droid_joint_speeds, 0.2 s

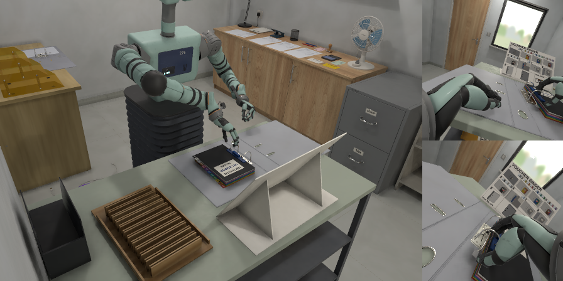R joints 96 30 -102 108 55 -86 148, 494 22 860, 18 14 -97, 98 -2 18, 50, tips 13 8 105, 18 71 105, 4 70 105. L joints -18 41 -10 133 24 -24 92, 379 208 867, 43 -81 -41, -90 -44 -7, 0, tips 12 -36 105, 18 -43 106, 3 -44 105. Torso joints 229. Base. Camera 1357 -791 1601, -66 54 -53, 62 79 3

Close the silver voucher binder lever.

[-0.02, -0.01, 0.01, 0.22, 0.05, -0.27, 0.22, 0.40, 0.000, 0.000, 0.000, 0.000, 0.000, 0.000, 0.000, 0.000, 0.000, -0.91, -0.64, 0.20, 0.03, -0.46, 0.88, -0.27, 1.00, 0.003, 0.008, 0.001, 0.000, 0.000, 0.000, 0.000, 0.000, 0.000, 0.000, 0.000, 0.000, 0.00]
